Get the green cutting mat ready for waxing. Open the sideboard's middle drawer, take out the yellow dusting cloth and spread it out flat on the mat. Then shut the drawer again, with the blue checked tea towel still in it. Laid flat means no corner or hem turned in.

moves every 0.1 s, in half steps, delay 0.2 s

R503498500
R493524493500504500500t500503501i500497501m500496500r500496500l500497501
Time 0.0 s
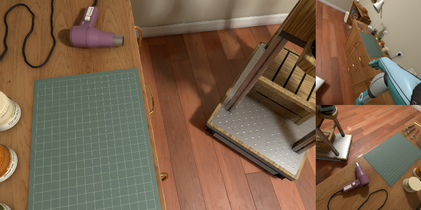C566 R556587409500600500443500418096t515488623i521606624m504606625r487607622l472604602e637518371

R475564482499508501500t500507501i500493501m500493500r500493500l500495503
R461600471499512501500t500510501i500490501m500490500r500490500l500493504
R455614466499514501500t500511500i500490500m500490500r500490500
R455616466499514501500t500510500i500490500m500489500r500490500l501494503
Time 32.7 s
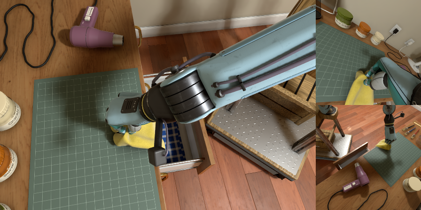C566 R485639292500600500402500520000t513538625i518550625m506545563r490543556l478542551e595544314

hold
R503496500
hold
R503494500
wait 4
R511508503
R520518505
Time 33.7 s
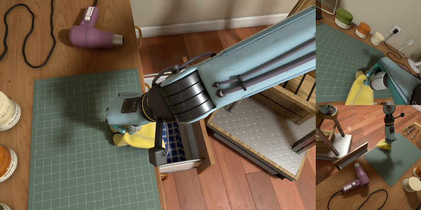C566 R485639292499600500402500520000t513538625i518550625m506545563r490543556l478542551e595544314

R527526506
R528528508
R528526505
R528526505
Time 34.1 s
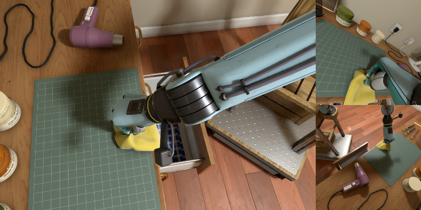C566 R488642293499600500402499520000t513538625i518550625m506545563r490543556l478542551e596544313

R527522506
R526520505
R524516506
R523516505
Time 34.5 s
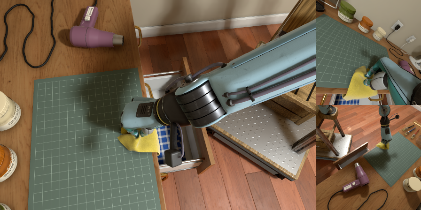C566 R493647293499600500402499520000t513538625i518550625m506545563r490543556l478542551e598544311

R517510502
hold
hold
hold
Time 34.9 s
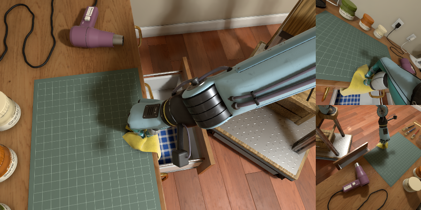C566 R496650294499600500402499520000t513538625i518550625m506545563r490543556l478542551e600544310

R501498501
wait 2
R492498500
R480498498
R469500495500498500500
R463500495500494500500
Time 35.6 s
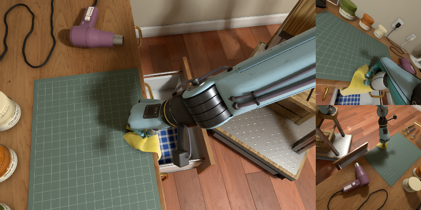C566 R496650294499600500402500520000t512538625i518550625m506545563r490543556l478542551e600544310

R460500493500492500500
R456498494501492501500
R455498493500492500500
R457500493499492501500
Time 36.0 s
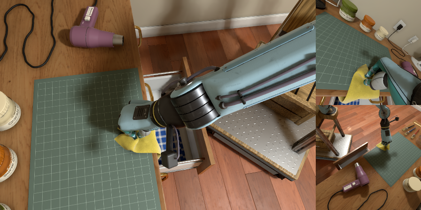C566 R489650293500600500402500517000t512538625i518550625m506545563r490543556l478542551e595546311

R472500495
hold
R497498500
hold
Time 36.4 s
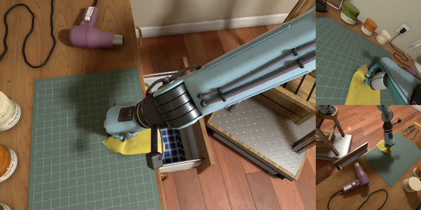C566 R482650291500600500401500513000t512538625i518550625m506545563r490543556l478542551e589549313

hold
hold
hold
hold
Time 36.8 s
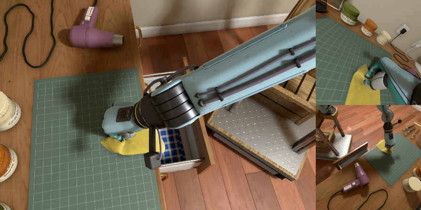C566 R481650291499600500401499513000t512538625i518550625m506545563r490543556l478542551e589549313

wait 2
R484500499
R466500495500498500500
R447500491500496500500
R439498489500494500500
R433498489500492500500
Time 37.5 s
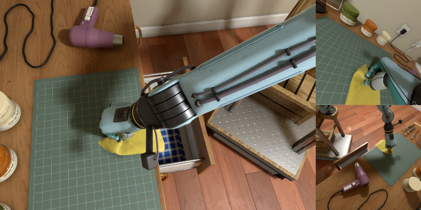C566 R479650291499600500401499513000t512538625i518550625m506545563r490543556l478542551e587550314

R430498489500492500500
R430498489499492501500
R430498489500492503500
R430498489500492503500
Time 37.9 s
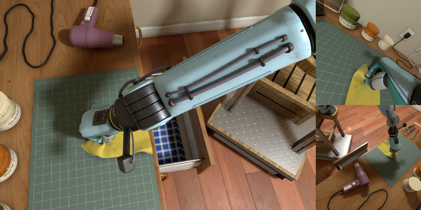C566 R468650289500600500400500508000t512538625i518550625m506545563r490543556l478542551e578557316

R433498489499492501500
R446500490
R460500495
R479500496
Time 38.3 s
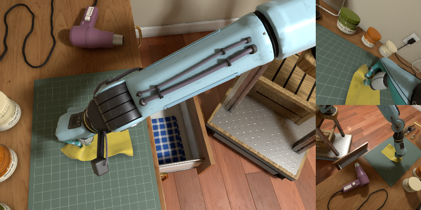C566 R455650287500600500400500504000t512538625i518550625m506545563r490543556l478542551e568566319

hold
hold
hold
Ri502483492
